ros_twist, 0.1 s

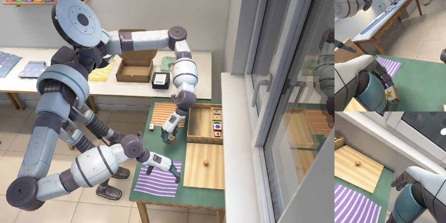R 603 -380 159, 0 0 -100, 100 0 0, 119, tips 21 -13 152, 30 130 154, 6 130 155. L 570 -93 88, 0 -2 -100, 49 87 -1, 33, tips 22 -29 153, 30 -82 155, 6 -83 155. Camera 837 -1026 1270, -20 68 -71, 97 23 -5

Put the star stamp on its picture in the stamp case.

right_twist: {linear: {x: 0.000, y: -0.001, z: 0.000}, angular: {x: 0.00, y: 0.00, z: 0.00}}
right_gripper: {position: 0.119}
right_thumb: {thumb_x: 0.000, thumb_y: 0.000, thumb_z: 0.000}
right_index: {index_x: 0.000, index_y: 0.000, index_z: 0.000}
right_middle: {middle_x: 0.000, middle_y: 0.000, middle_z: 0.000}
left_twist: {linear: {x: 0.024, y: 0.060, z: 0.039}, angular: {x: -0.07, y: -0.04, z: 0.62}}
left_gripper: {position: 0.018}
left_thumb: {thumb_x: 0.000, thumb_y: 0.000, thumb_z: 0.000}
left_index: {index_x: 0.000, index_y: 0.000, index_z: 0.000}
left_middle: {middle_x: 0.000, middle_y: 0.000, middle_z: 0.000}
